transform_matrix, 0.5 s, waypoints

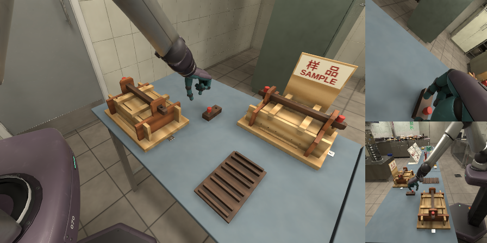R 558 322 108, 4 -4 -100, 94 34 3, 21, tips 15 22 124, 15 72 126, 7 43 74, -10 40 66, -21 39 59. Base. Camera 269 -184 487, 31 67 -67, 91 -41 0
matrix: -0.342 0.939 0.044 0.558 0.939 0.343 -0.037 0.322 -0.050 0.029 -0.998 0.108; gripper: 0.021; thumb: 0.015 0.022 0.124; index: 0.015 0.072 0.126; middle: 0.007 0.043 0.074; ring: -0.010 0.040 0.066; little: -0.021 0.039 0.059
base: 0.000 0.000 0.000

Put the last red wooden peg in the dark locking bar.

matrix: -0.338 0.941 0.012 0.607 0.940 0.338 0.040 0.285 0.034 0.024 -0.999 0.081; index: 0.015 0.071 0.126; middle: 0.007 0.044 0.073
